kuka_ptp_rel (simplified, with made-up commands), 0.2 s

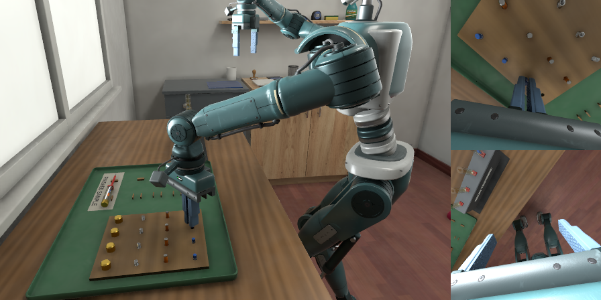R joints 103 10 -68 85 -78 115 -100, 417 -2 331, 0 0 -100, 0 -100 0, 110. L joints 77 116 -99 106 -90 68 -115, 207 584 35, 0 0 -100, 97 -25 0, 6. Torso joints 377. Base. Camera -187 1048 442, 51 -77 -38, -84 -55 0

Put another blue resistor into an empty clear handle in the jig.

R: PTP_REL {A1 -0.12, A2 0.03, A3 -0.07, A4 0.08, A5 -0.08, A6 -0.09, A7 -0.01}
L: PTP_REL {A1 1.00, A2 0.36, A3 3.43, A4 2.27, A5 0.17, A6 4.29, A7 2.06}
L: GRIP(0.0)
SET_torso({t1 1.1})
